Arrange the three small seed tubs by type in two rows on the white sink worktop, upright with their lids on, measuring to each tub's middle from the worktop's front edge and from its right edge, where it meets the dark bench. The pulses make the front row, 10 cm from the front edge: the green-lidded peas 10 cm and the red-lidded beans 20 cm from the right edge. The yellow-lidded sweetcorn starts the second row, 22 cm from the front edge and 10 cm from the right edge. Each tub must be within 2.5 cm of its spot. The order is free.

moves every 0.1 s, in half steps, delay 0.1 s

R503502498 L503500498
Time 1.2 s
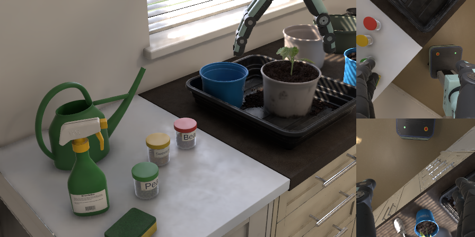C530 R664585481500600500400500508152t500408677i515590678m485590678e720515407 L552579459500600500600500492152t500592677i515409678m485409678e572508371

L498506504500502500500t500496500i500504500m500504500
L487516510500504500500t500493500i500508500m500508500
L468534524500510500500t500490500i500510500m500510500
L448550538500518500500t500490500i500510500m500510500
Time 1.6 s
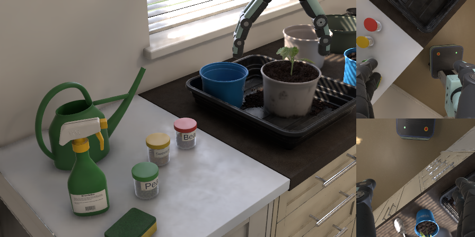C530 R664585481500600500400500508152t500408677i515590678m485590678e720515407 L549583461500600500599500489144t500585677i515418678m485418678e571509374

L435564548500526500500t500491500i500510500m500510500
L430568551501532502500t500493500i500510500m500510500
L430570551501536502500t500494500i500510500m500510500
L429570552503538501500t500494500i500511500m500511500
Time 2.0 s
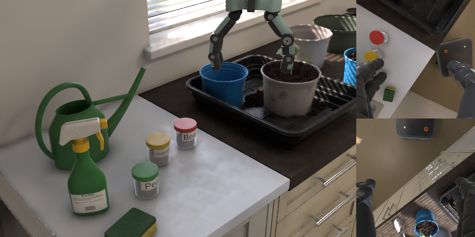C530 R664585481500600500400500508152t500408677i515590678m485590678e720515407 L534596472500600499594499467121t500574677i515430678m485430678e566513389

L430570554503538501500t500493500i500509500m500509500
L427570553503538501500t500493500i500504500m500504500
L427570553501536502500t500492500i500503500m500503500
L427570553501536502500t500501500i500503500m500503500
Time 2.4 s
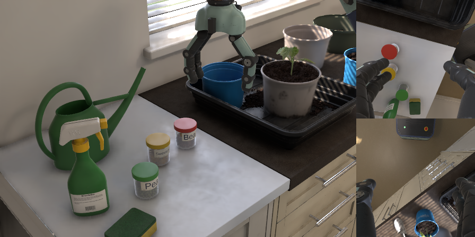C530 R664585481500600500400500508152t500408677i515590678m485590678e720515407 L518611484501600499582499443105t500566677i515438678m485438678e559522405

L432574550504534502500t500494501i500510500m500510500
L436578545504528502500t500500499i500501500m500501500
L449574535503520501500t500496499i500498500m500498500
L464568526501514502500t500499499
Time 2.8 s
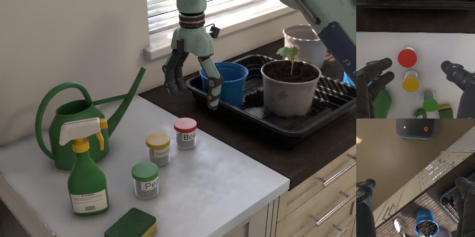C530 R664585481500600500400500508152t500408677i515590678m485590678e720515407 L504627494501600499568499427099t500563677i515442678m485442678e552535418

L481554516502508503500
L496536505
L504518500503502501500
hold
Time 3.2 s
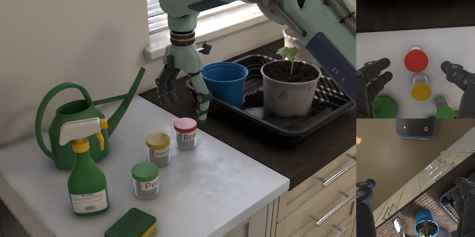C530 R664585481500600500400500508152t500408677i515590678m485590678e720515407 L502635496500600500565500424100t500562676i515440678m485440678e549540421

hold
L502502499
hold
hold
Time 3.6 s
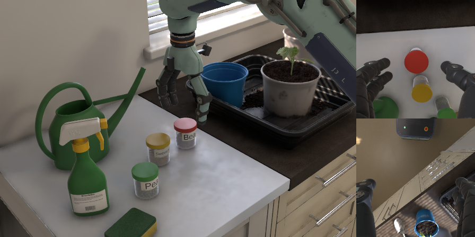C530 R664585481500600500400500508152t500408677i515590678m485590678e720515407 L501635496500600501565500424100t500562676i515440678m485440678e549540421

hold
L505500497
L507500496
hold
hold
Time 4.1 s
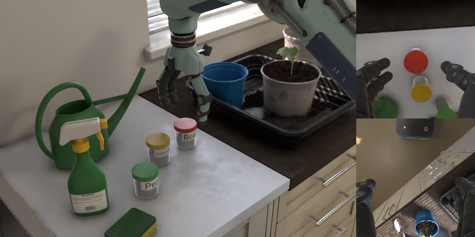C530 R664585481500600500400500508152t500408677i515590678m485590678e720515407 L502635496500600501565500424100t500562676i515440678m485440678e549539421

L504504500t500498500
L503516498t500495500i500503500m500503500
L501532497t500491500i500507500m500507500
L501550497t500489500i500510500m500510500
L501560497i500511500m500511500
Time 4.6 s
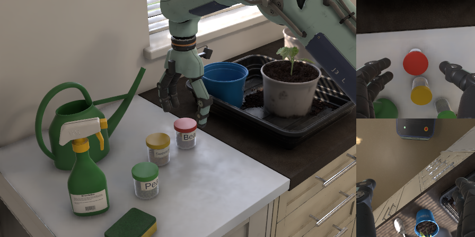C530 R664585481500600500400500508152t500408677i515590678m485590678e720515407 L502640496500600500565500424089t500556676i515444678m485444678e548542422

L502558496t500494500i500511500m500511500
L503550498t500494500i500511500m500511500
L504536500t500491500i500512500m500512500e474538511
L503524498t500490500i500512500m500512500
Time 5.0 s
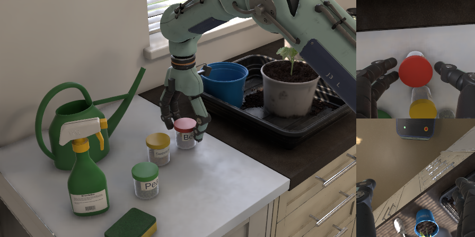C530 R664585481500600500400500508152t500408677i515590678m485590678e720515407 L501650495500600500565500424070t500548677i515456678m485456678e547545424

L502512496t500489500i500511500m500511500
L503504498t500489500i500505500m500505500
Lt500495500i500504500m500504500
Lt500496499i500505499m500505499
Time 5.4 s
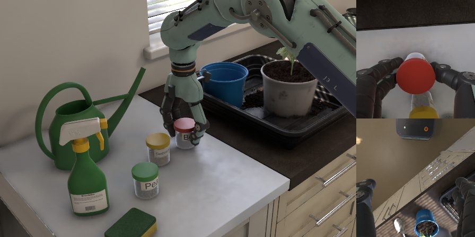C530 R664585481500600500400500508152t500408677i515590678m485590678e720515407 L501653495500600500565500424047t500536677i515467679m485467679e546546424

Lt500491497i500511497m500510497
Lt500485495i500514496m500514496
Lm500512496
L504492500t500484496i500513497m500513497
L504480500
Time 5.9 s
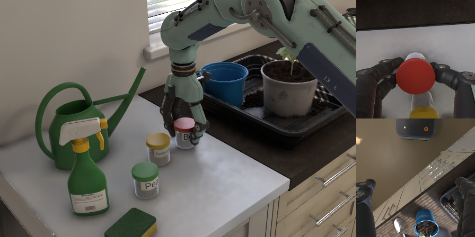C530 R664585481500600500400500508152t500408677i515590678m485590678e720515407 L501653495500600500565500424045t500536676i515468678m485469678e546546424

L509462488
L518444471
L529442448
L543462423
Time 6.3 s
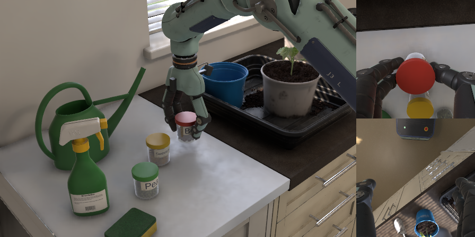C530 R664586481500600500400500508152t500408677i515590678m485590678e720515407 L503646493500600501565500424044t500536676i515469678m485469678e547541420

L547484407
L542494398
L529498392
L515500389
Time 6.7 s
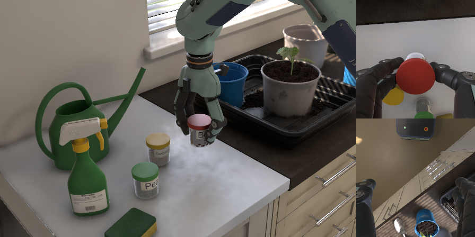C530 R664585481500600500400500508152t500408677i515590678m485590678e720515407 L512641472500600501565501424044t500536676i515469678m485469678e554524401

L502502390
L491506391
L488512405
L488524426
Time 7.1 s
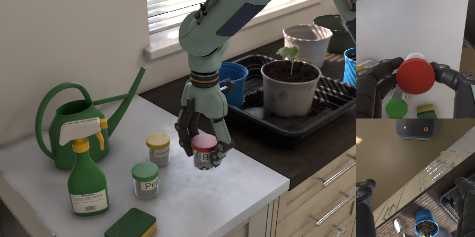C530 R664585481500600500400500508152t500408677i515590678m485590678e720515407 L511642449500600501565501424044t500536676i515469678m485469678e557518389

L492530451
L497528476
L502520492
hold
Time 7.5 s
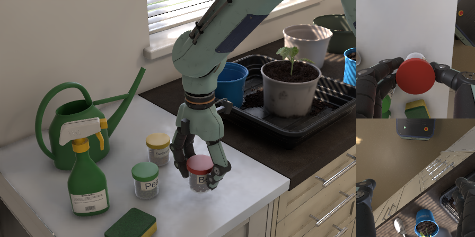C530 R664585481500600500400500508152t500408677i515590678m485590678e720515407 L509647440500600501565500424044t500536676i515469678m485469678e556518388

L503502501
hold
hold
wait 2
L504514500
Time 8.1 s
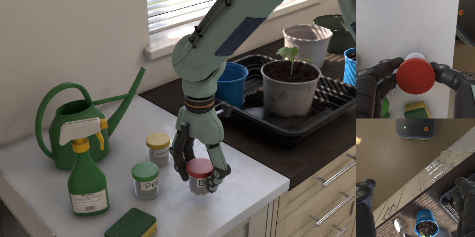C530 R664585481500600500400500508152t500408677i515590678m485590678e720515407 L509648441500600501565500424044t500536676i515469678m485469678e556518388

L504528500
L503530498
L502520499
L504510500
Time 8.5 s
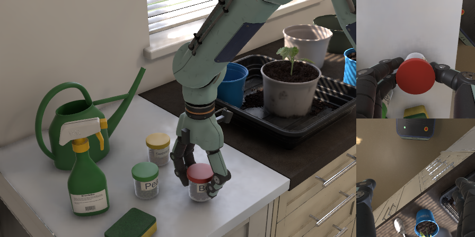C530 R664586481500600500400500508152t500408677i515590678m485590678e720515407 L509653441500600500565500424044t500536676i515469678m485469678e554520390

hold
hold
hold
L502500499
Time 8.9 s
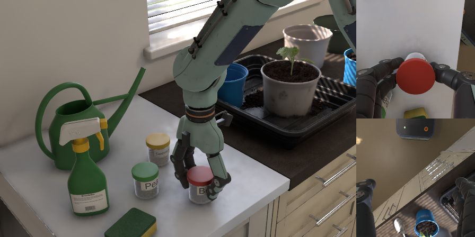C530 R664585481500600500400500508152t500408677i515590678m485590678e720515407 L509654441500600501565500424044t500536676i515469678m485469678e554520391

L502502499t500492498i500507498m500506498
L503506501t500499500i500501500m500501500
L504508500t500501500i500499500m500499500
hold
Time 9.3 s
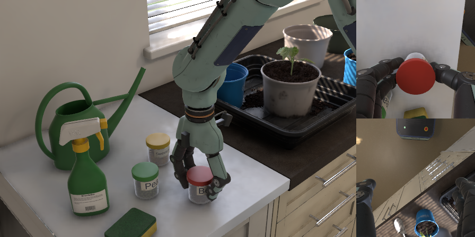C530 R664585481500600500400500508152t500408677i515590678m485590678e720515407 L509654441500600501565500424046t500537676i515468678m485468678e553521391

Lt500501500i500499500m500499500
Li500499500m500499500
Lt500505500i500494500m500494500
Lt500509500i500489500m500490500
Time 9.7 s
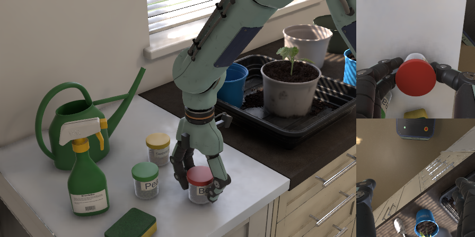C530 R664585481500600500400500508152t500408677i515590678m485590678e720515407 L509655441500600501565500424049t500539676i515466678m485467678e553521391

Lt500511500i500488500m500488500
Lt500511500i500488500m500488500
Lt500511500i500489500m500488500
L502498499t500511500i500489500m500488500
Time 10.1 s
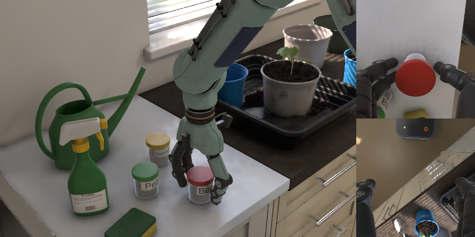C530 R664585481500600500400500508152t500408677i515590678m485590678e720515407 L509655441500600501565500424075t500551676i515453678m485453678e553521391

L504492500t500511500i500489500m500488500
L504480500t500507500i500492500
L504466500t500503500
L502450499
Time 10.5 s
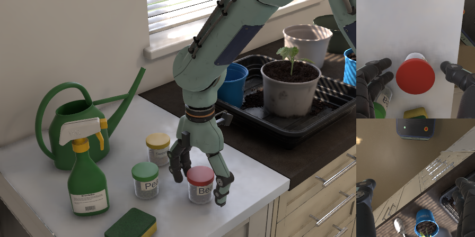C530 R664585481500600500400500508152t500408677i515590678m485590678e720515407 L509652441500600501565500424099t500563677i515441678m485441678e555519389

L500432500t500499500
L487424501
L451436508
L417456512
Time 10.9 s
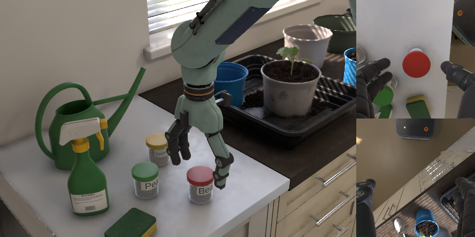C530 R664585481500600500400500508152t500408677i515590678m485590678e720515407 L507637441500600501565501424099t500562676i515440678m485440678e558516385

L400482516
L400498516
L416508511e432560545
L437510507
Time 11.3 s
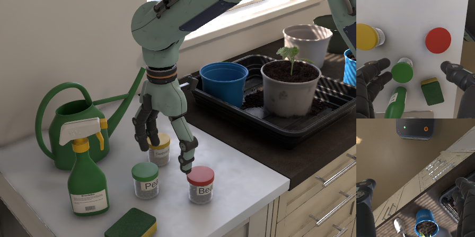C530 R664585481500600500400500508152t500408677i515590678m485590678e720515407 L486634444501600500565500424099t500562676i515440678m485440678e549524392

L463514504
L483514503
L496510500
hold
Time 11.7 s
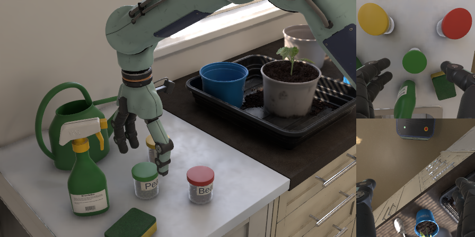C530 R664585481500600500400500508152t500408677i515590678m485590678e720515407 L478636446501600500565500424099t500562676i515440678m485440678e546527395

hold
hold
L504514500t500499500
L504532502t500496500i500504500m500504500
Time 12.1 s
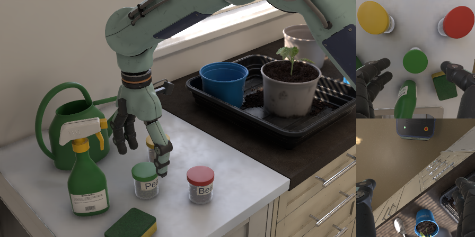C530 R664585481500600500400500508152t500408677i515590678m485590678e720515407 L478636446500600501565500424099t500562676i515440678m485440678e545527395

L504548502t500492500i500507500m500507500
L503556501t500490500i500510500m500510500
L503554498t500491500i500511500m500511500
L504546500t500494500i500511500m500512500
